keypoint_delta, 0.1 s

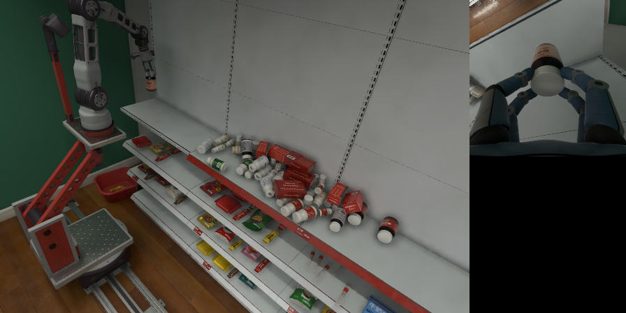R -479 647 1833, 17 98 12, -45 -3 89, 38, tips 19 -27 146, 18 27 146, -18 24 146, -18 -25 146. Base. Camera 952, 5 56 83, 100 -9 0

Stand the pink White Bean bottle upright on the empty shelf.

R500500500493499513507499486t499526489i503463484m503467486r503532487 B500545500
